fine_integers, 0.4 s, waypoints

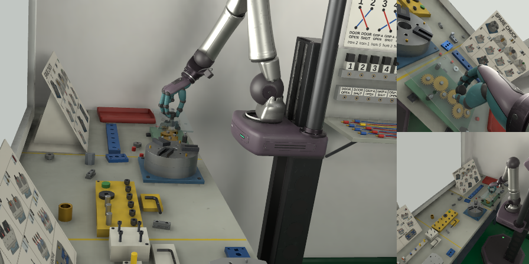R 345 -168 118, 0 1 -100, 98 22 1, 19, tips 16 27 124, 24 61 125, 6 61 125, -10 43 56, -22 42 51. Base. Camera 741 1627 631, -26 -92 -30, -97 23 11
34452,-16773,11763,-19633,-24508,-140,1940,1619,2675,12406,2384,6112,12527,586,6119,12514,-1001,4275,5591,-2166,4169,5099,0,0,0

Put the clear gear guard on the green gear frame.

34315,-16982,10154,-19629,-24504,-97,482,1808,4875,11702,2179,4886,12091,604,5123,12054,-1005,4274,5580,-2113,4127,5132,-18,0,0
